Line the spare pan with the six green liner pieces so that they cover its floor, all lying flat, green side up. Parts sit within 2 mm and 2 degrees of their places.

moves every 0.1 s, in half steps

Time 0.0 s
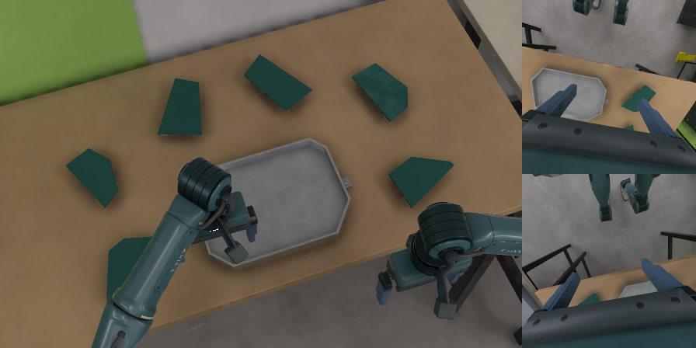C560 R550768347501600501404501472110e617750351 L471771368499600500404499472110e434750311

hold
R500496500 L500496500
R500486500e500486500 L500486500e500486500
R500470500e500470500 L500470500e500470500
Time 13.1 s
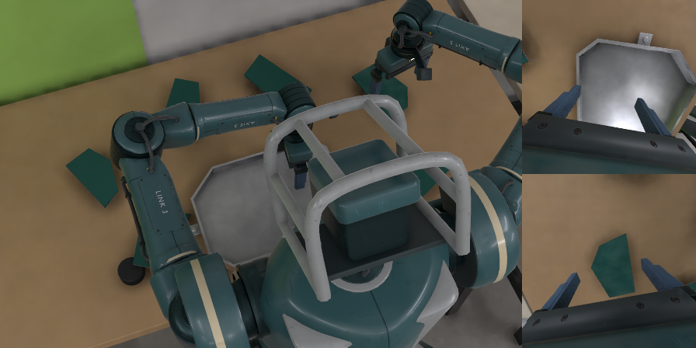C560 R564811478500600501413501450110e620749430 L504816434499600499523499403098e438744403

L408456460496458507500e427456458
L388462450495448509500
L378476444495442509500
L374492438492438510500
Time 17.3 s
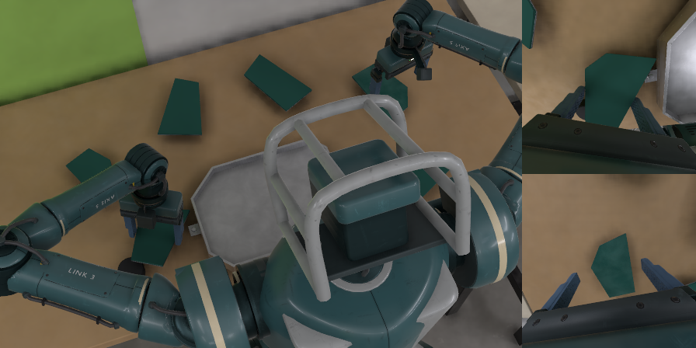C560 R564811478501600501413501450110e620749430 L435820396496598480598500481083e392744353

L517442511500508500500
L540446522503520499500
L575460542505536498500
L607476559506548497500e553470607
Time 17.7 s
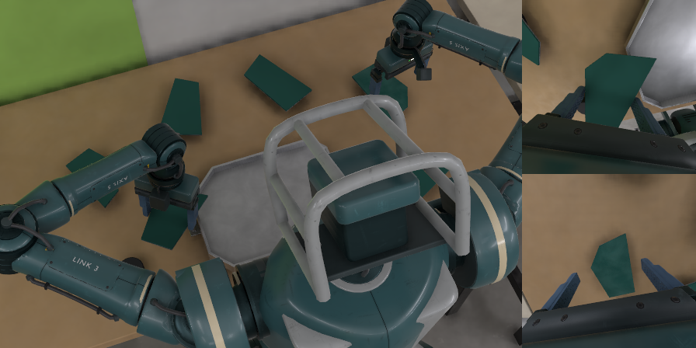C560 R563811478501600501413501450110e620749430 L446810403493598484593500463083e395739360

L625492571507558495500e571476624
L630498574508562493500e581488618
L631504572509564491500e588500606
L630508571509564489500e590510593
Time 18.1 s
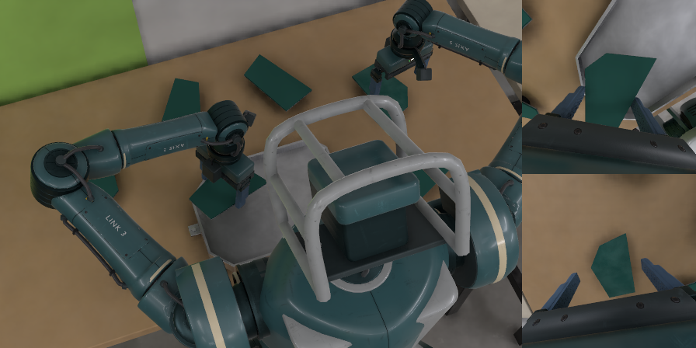C560 R563811478501600501413501450110e620749430 L473810418492599492568500426083e412736384

L632514575507564488500e597520585
L632520575507562488500e603526578
L622528565506556489500
L604530551505548491500
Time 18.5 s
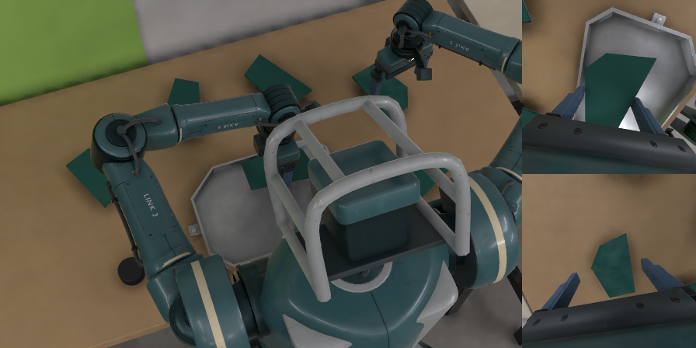C560 R564811478501600501413501450110e620749430 L500814432497600497531498405083e432741401

L570532534504534493500
L537528520503520495500
L513520509
L504514502
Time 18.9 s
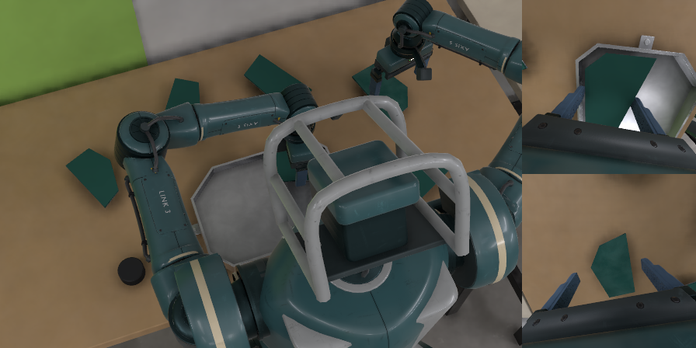C560 R563811478501600501413501450110e620749430 L507819436500600499519499402083e441746405

L501508498500500500500
L501504498
L501502498
hold
